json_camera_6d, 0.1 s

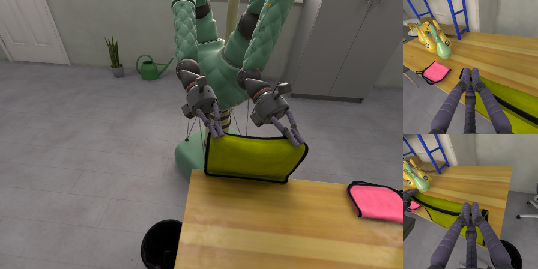R 42 1 582, 35 82 -45, -82 3 -58, 6. L 248 20 569, 42 79 -44, -79 8 -60, 5. Camera 1324, 3 -75 -66
{"right": {"position": [0.042, 0.001, 0.582], "rotation": [0.461, -0.571, -0.679, -0.815, 0.030, -0.578], "gripper": 0.006}, "left": {"position": [0.248, 0.020, 0.569], "rotation": [0.441, -0.603, -0.665, -0.794, 0.083, -0.602], "gripper": 0.005}}

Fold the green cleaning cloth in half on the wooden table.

{"right": {"position": [0.041, 0.017, 0.581], "rotation": [0.459, -0.575, -0.677, -0.816, 0.028, -0.577], "gripper": 0.006}, "left": {"position": [0.247, 0.035, 0.567], "rotation": [0.444, -0.607, -0.660, -0.793, 0.077, -0.604], "gripper": 0.005}}
